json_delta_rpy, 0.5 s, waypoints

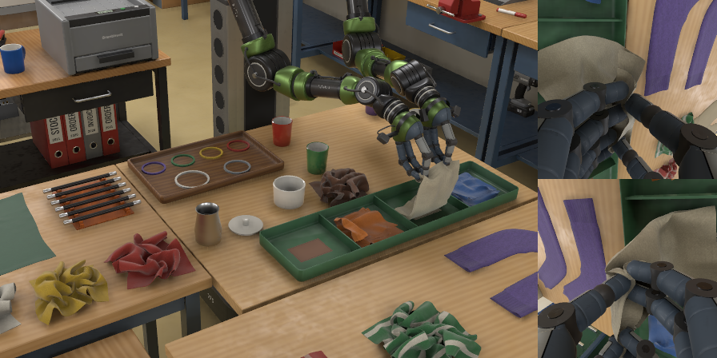R 756 -27 134, 55 9 -83, -83 -3 -55, 0, tips 0 -6 145, 12 8 145, -12 5 147. L 756 42 151, 55 -9 -83, 83 -2 55, 0, tips 0 6 145, 12 -7 146, -12 -6 148. Base. Camera 1860 -1159 1003, -73 46 -50, 52 85 1

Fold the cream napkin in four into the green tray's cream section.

{"right": {"position": {"x": 32.0, "y": -2.4, "z": -27.2}, "rotation": {"roll": 0.0, "pitch": -4.1, "yaw": 0.0}, "thumb": {"thumb_x": 0.0, "thumb_y": 16.5, "thumb_z": -8.6}, "index": {"index_x": 0.0, "index_y": -8.1, "index_z": -3.4}, "middle": {"middle_x": 0.0, "middle_y": -15.2, "middle_z": -7.2}}, "left": {"position": {"x": 31.1, "y": -2.6, "z": -27.5}, "rotation": {"roll": -0.1, "pitch": -4.2, "yaw": 0.0}, "thumb": {"thumb_x": 0.0, "thumb_y": -17.1, "thumb_z": -9.1}, "index": {"index_x": 0.0, "index_y": 11.4, "index_z": -4.7}, "middle": {"middle_x": 0.0, "middle_y": 17.4, "middle_z": -8.3}}, "base": {"forward": -0.1, "left": 0.1, "turn_left": 0.0}}
